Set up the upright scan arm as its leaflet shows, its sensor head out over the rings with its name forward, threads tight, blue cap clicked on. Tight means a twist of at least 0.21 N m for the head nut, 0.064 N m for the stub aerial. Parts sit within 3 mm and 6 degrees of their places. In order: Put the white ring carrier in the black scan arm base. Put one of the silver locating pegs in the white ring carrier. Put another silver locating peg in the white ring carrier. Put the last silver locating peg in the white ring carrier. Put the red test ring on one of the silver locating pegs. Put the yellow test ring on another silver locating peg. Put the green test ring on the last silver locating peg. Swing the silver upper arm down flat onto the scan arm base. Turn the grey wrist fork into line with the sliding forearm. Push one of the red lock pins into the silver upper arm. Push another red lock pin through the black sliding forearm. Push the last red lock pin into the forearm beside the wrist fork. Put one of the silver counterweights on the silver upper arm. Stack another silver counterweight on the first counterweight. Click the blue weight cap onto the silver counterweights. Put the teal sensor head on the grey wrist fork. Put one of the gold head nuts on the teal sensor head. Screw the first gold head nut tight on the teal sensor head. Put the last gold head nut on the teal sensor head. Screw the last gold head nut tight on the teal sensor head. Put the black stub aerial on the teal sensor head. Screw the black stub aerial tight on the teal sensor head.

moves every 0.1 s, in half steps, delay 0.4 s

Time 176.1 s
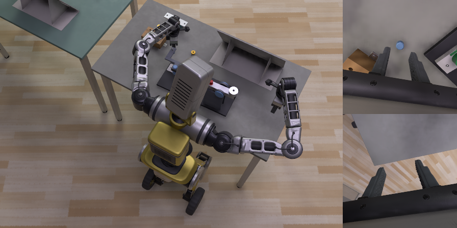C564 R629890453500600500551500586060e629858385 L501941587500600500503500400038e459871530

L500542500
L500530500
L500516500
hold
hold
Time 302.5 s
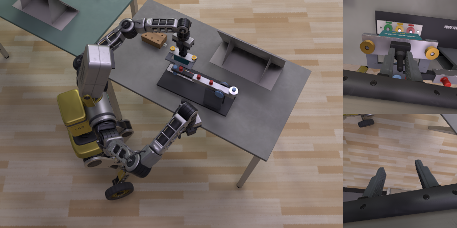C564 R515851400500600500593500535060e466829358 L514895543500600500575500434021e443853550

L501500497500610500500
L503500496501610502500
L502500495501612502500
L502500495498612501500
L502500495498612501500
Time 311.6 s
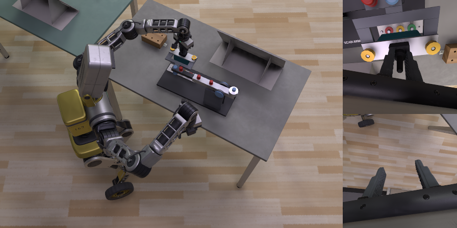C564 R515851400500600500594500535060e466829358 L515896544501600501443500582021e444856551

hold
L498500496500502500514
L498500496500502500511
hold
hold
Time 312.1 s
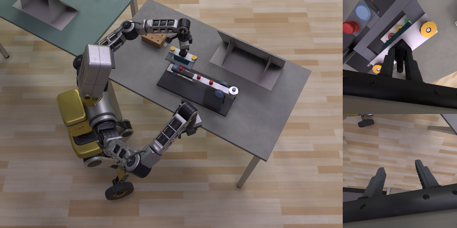C564 R515851400500600500594500535060e466829358 L515896544501600501489499599021e444856551

L500500500501476502500
L500500500500432500500
L500500500500400500500
L500500500499390498500
L500500500499390498500
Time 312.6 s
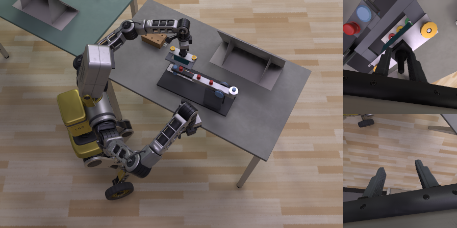C564 R515851400500600500593500535060e466829358 L514896543500600501488499599032e444856551

L500500500500390500500
L500500500500390500500
L500500500499390498500
L501500502499388498500e498494501
L501500502500388500500
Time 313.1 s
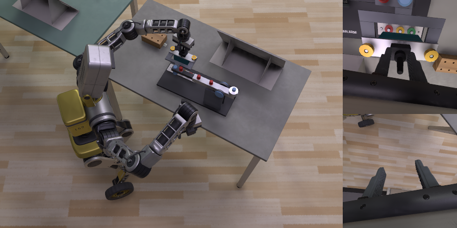C564 R515851400500600500593500535060e466829358 L514896543500600501414500551032e444856551

L499500498500390500500
L499500498500390500500
L500500500499390498500
L500500500499390498500
L500500500500388500500
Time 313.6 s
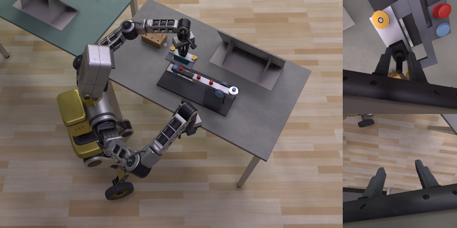C564 R515851400500600500593500535060e466829358 L514896543500600501412500452032e444855550

L500500500500388500500
L500500500500390500500
L500500500500390500500e496488497
L500500500500390500500
L500498500500390500500
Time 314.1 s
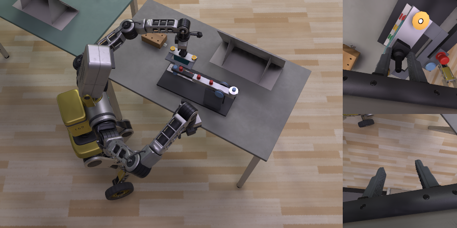C564 R515851400500600500593500535060e466829358 L514896543500600500495500400032e444854550

L500500500500388500500
L500500500500388500500
L500500500500390500500
L500500500502390499500
L500500500502390499500
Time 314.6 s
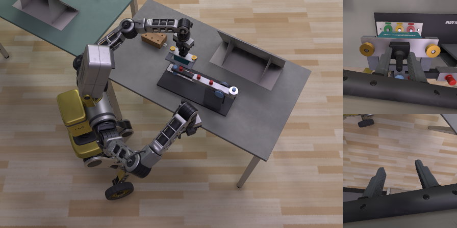C564 R515851400500600500594500535060e466829358 L514896543500600500582500443032e444852550

L500500500499390498500
L500500500499390498500
L500500500500388500500
L500500500500412500500
L500500500500458500500
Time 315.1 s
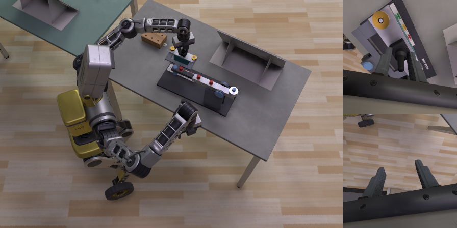C564 R515851400500600500593500535060e466829358 L514896543500600501591500541032e443852549

hold
hold
L500500500500500500468
hold
hold
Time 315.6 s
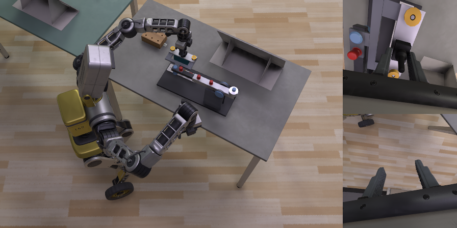C564 R515851400500600500593500535060e466829358 L514896543500600501543499590032e443851549

hold
L498500496498508501500
L498500496498544501500
L498500496498584501500
L498500496498604501500
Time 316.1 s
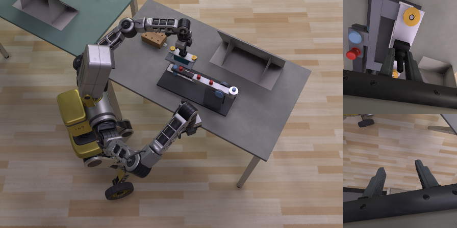C564 R515851400500600500593500535060e466829358 L515896544500600501543499590021e443851549

L498500496501608502500
L498500496501608502500
L498500496499608503500
L498500496498608501500
L498500496500608500500
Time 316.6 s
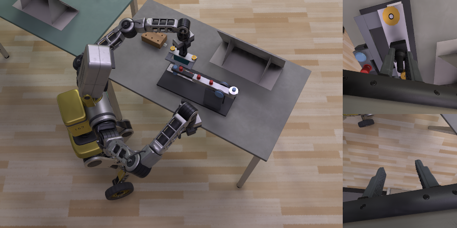C564 R515851400500600500593500535060e466829358 L514896544500600501586499550021e443852550

L498500496501608502500
L500500496499610503500
L500500496499610503500
L500500496500608500500
L500500496500608500500
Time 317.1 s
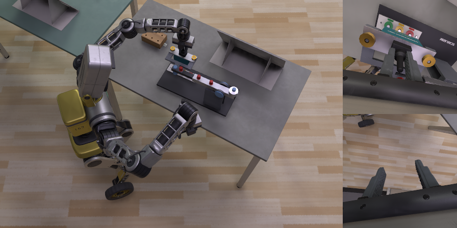C564 R515851400500600500593500535060e466829358 L514896544501600501590500456021e443853550

L500500496501608502500
L500500496501608502500
L500500496500610500500
L500500496500610500500
L500500496501608502500
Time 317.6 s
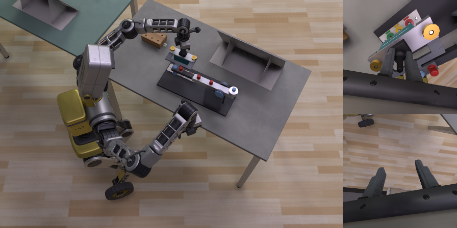C564 R515851400500600500593500535060e466829358 L514896544500600501513500401021e444854550

L500500496501608502500
L500500496500610500500
L500498496498610501500
L500498496499608503500
L500498496500608500500
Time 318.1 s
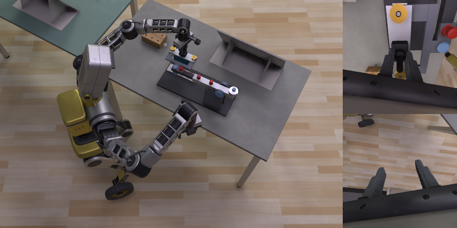C564 R515851400500600500593500535060e466829358 L514896544500600501425501434021e444855550

L500498496500610500500
L499498498500610500500
L500500500500608500500
L502500499501608502500
L502500499501602502500
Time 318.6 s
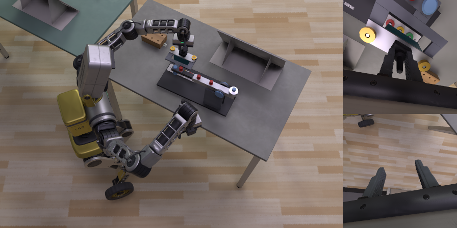C564 R515851400500600500594500535060e466829358 L514896543500600501403500526022e444856550

L501500497500574500500
L501500497500542500500
L501500497500518500500
L501500497500506500500
hold
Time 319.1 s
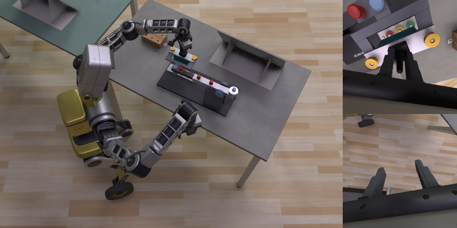C564 R515851400500600500593500535060e466829358 L514896543500600500464500593022e444856550

hold
L501500497500500500521
hold
hold
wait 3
L500490500
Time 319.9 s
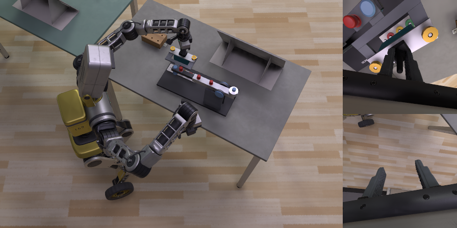C564 R515851400500600500593500535060e466829358 L514896543500600501476499597021e444857551

L500472500
L500450500
L500434500
L484430495
L455434487e467460523
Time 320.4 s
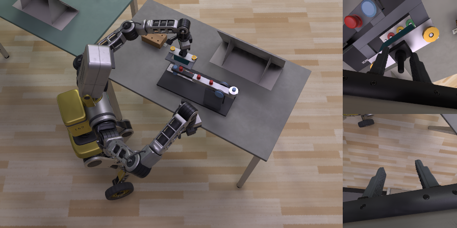C564 R515851400500600500594500535060e466829358 L514895543500600501476499597042e444856550

L426446481e444462553
L408460477e426462562
L405476476e425466555
L415484478e431468541
L440490483e452476524
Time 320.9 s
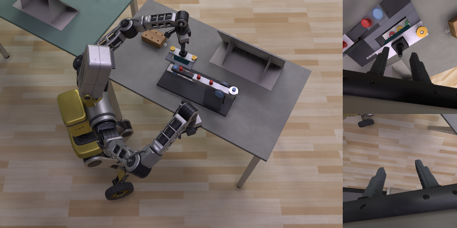C564 R515851400500600500594500535060e466829358 L510879542500600501476499597042e442848549

L471496492e478488509
hold
hold
hold
hold
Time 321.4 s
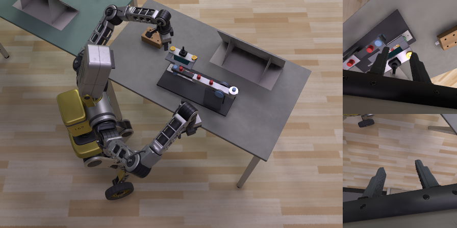C564 R515851400500600500593500535060e466829358 L489872536501600501476499597042e425839561

hold
hold
hold
hold
hold
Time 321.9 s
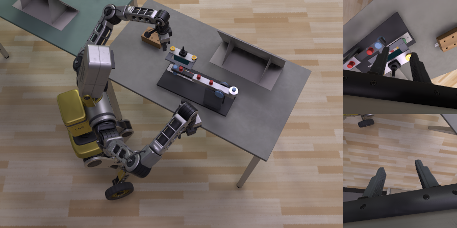C564 R515851400500600500594500535060e466829358 L488872536500600501476499597042e424839561

hold
hold
hold
hold
hold
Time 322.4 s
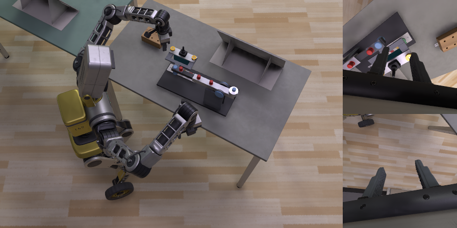C564 R515851400500600500593500535060e466829358 L488872536500600501476499597042e424839561

done
